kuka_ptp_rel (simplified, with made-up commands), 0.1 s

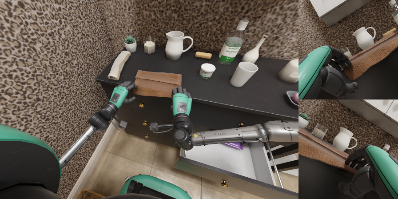R joints 88 21 -124 111 -23 -87 126, 511 40 842, 72 22 -65, 66 5 75, 45, tips 15 17 124, 21 77 125, 4 78 125, -13 77 122, -27 79 110. L joints -19 28 2 120 -21 -1 52, 496 242 839, 77 -21 -60, -60 5 -80, 43, tips 15 -18 124, 21 -76 125, 4 -76 125, -12 -76 122, -28 -78 110. Torso joints 220. Base. Head 18 42. Camera 144 26 1265, 60 23 -77, 31 -95 -5

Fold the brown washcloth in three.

R: PTP_REL {A1 0.09, A2 -0.13, A3 0.01, A4 -0.29, A5 -0.28, A6 -0.09, A7 -0.18}
R: GRIP(36.2)
R: SET_thumb({thumb_x 0.0, thumb_y 2.0, thumb_z 0.0})
R: SET_index({index_x 0.0, index_y -2.0, index_z 0.0})
R: SET_middle({middle_x 0.0, middle_y -1.4, middle_z -0.4})
R: SET_ring({ring_x 0.0, ring_y -1.1, ring_z 0.8})
R: SET_little({little_x 0.0, little_y -2.0, little_z 0.0})
L: PTP_REL {A1 0.32, A2 -0.30, A3 -0.06, A4 -0.15, A5 -0.10, A6 0.25, A7 -0.11}
L: GRIP(38.2)
L: SET_index({index_x 0.0, index_y -1.0, index_z 0.0})
L: SET_middle({middle_x 0.0, middle_y -2.0, middle_z 0.0})
L: SET_ring({ring_x 0.0, ring_y 2.0, ring_z 0.0})
L: SET_little({little_x 0.0, little_y 4.0, little_z 0.0})
